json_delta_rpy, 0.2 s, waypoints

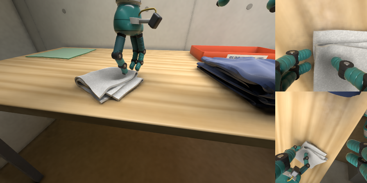R 317 -260 187, 26 28 -92, -96 21 -21, 80, tips 0 -49 146, 12 48 146, -12 48 146. L 480 -114 44, -2 3 -100, -58 82 3, 30, tips 0 24 145, 12 -23 147, -12 -23 146. Base. Head -20 32. Camera 182 -31 149, 80 -29 -53, -34 -94 0

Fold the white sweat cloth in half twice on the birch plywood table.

{"right": {"position": {"x": -0.3, "y": 0.1, "z": 0.1}, "grip": 0.64, "thumb": {"thumb_x": 0.0, "thumb_y": -0.2, "thumb_z": 0.0}, "index": {"index_x": 0.0, "index_y": 0.4, "index_z": 0.0}, "middle": {"middle_x": 0.0, "middle_y": 0.4, "middle_z": 0.0}}, "left": {"position": {"x": 0.0, "y": -0.1, "z": -4.0}, "rotation": {"roll": -0.3, "pitch": 0.0, "yaw": 0.2}, "thumb": {"thumb_x": 0.0, "thumb_y": 0.6, "thumb_z": -0.3}, "index": {"index_x": 0.0, "index_y": 0.3, "index_z": -0.5}, "middle": {"middle_x": 0.0, "middle_y": -0.4, "middle_z": 0.1}}}
